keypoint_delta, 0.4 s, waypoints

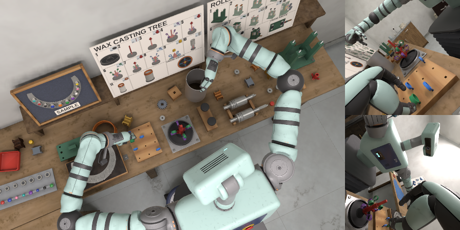R 115 1103 444, -38 87 -32, -19 -42 -89, 17, tips 13 19 104, 13 60 106, 5 37 62. L -185 1272 263, 19 98 9, -89 21 -40, 18, tips 13 -19 104, 13 -61 106, 5 -37 62. Base. Camera 1337, 0 96 28, 100 0 0

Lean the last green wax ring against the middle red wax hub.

R500500500501502504499498496t500500500i500500500m500500500 L506525503496501499504499502t500500500i500500500m500500500 B500500500
